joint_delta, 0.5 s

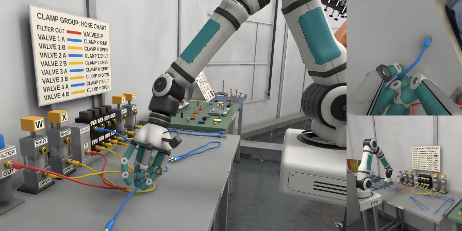R joints -23 19 122 46 30 -19, 485 286 85, 10 44 -89, 99 3 13, 15, tips 0 -11 149, -20 6 93, 16 22 147, -6 7 147, 12 4 124. Torso joints 670. Base. Camera 159 806 393, 40 -89 -22, -91 -41 1

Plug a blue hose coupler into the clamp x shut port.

R531542517577490390486t500505497i500500500m500500500r502498499l500500500 B500500500
